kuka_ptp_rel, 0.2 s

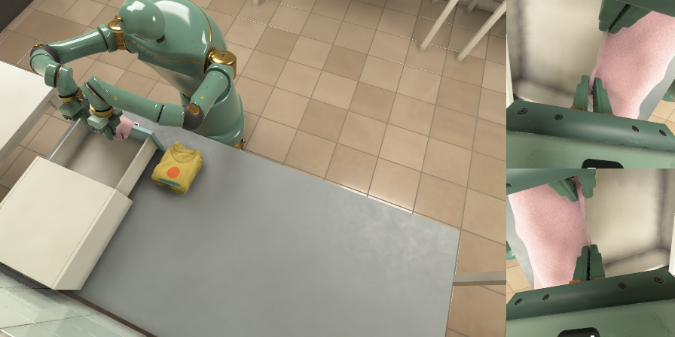R joints 129 29 -73 96 -127 122 115, 605 -93 149, 25 17 -95, 97 2 26, 2. L joints 127 10 -69 83 133 -130 30, 609 -7 147, 26 -11 -96, -96 -1 -27, 9. Torso joints 76. Base. Camera 886 690 1060, -35 -17 -92, -38 92 -2

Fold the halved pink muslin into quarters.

R: PTP_REL {A1 -1.11, A2 -0.29, A3 -0.48, A4 -1.43, A5 0.03, A6 -0.84, A7 -0.79}
R: GRIP(0.0)
L: PTP_REL {A1 -1.34, A2 -0.36, A3 0.19, A4 -1.71, A5 -0.84, A6 0.15, A7 -1.80}
L: GRIP(4.8)
